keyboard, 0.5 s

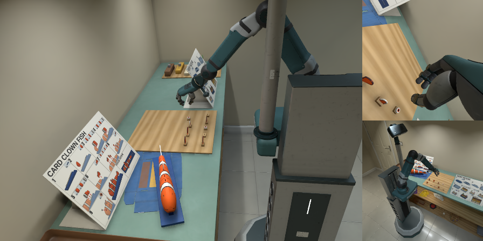R -31 637 1218, -2 92 38, -99 -6 12, 22, tips 15 28 124, 24 66 125, 6 65 125. Base. Camera 1637, -5 52 85, 100 9 0

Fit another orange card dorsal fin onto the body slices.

B 34 0 0.0
